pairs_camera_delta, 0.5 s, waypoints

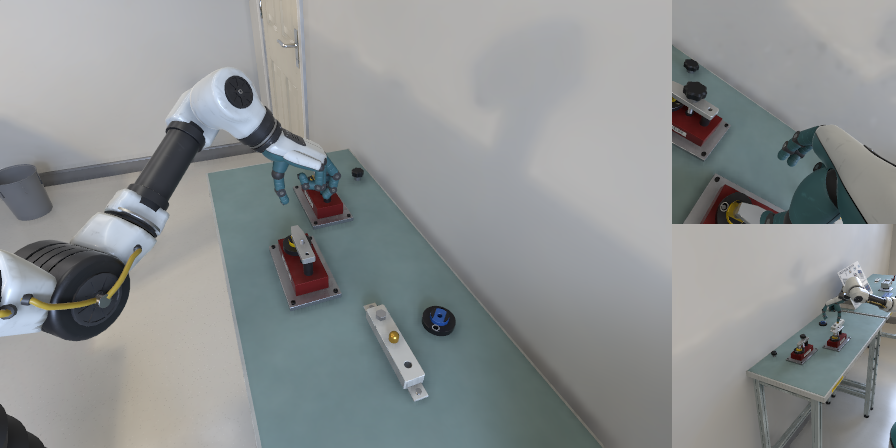R -56 -55 691, 2 78 63, 95 -20 22, 60, tips 15 9 124, 24 84 126, 7 85 125, -10 40 66, -21 39 59. Base. Camera 548, 0 -79 -62

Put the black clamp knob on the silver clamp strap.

position x=+0 y=+0 z=+1 rotation rx=-0.1 ry=+0.0 rz=+0.0 grip=+1 thumb thumb_x=+0 thumb_y=-1 thumb_z=+0 index index_x=+0 index_y=+1 index_z=+0 middle middle_x=+0 middle_y=+1 middle_z=+0 ring ring_x=+0 ring_y=+0 ring_z=+0 little little_x=+0 little_y=+0 little_z=+0 | base forward=+87 left=+21 turn_left=-0.1
